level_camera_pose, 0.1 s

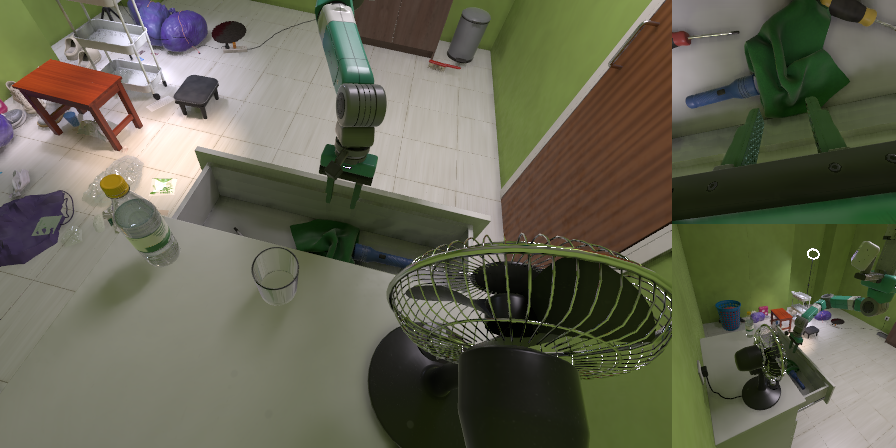R 64 573 451, -5 98 -19, -97 -1 23, 45. Base. Camera 774, 7 83 56, 100 -9 0
R516643363495598481403499523045 B500500500

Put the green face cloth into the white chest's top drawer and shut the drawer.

R517639375492594467403500523045
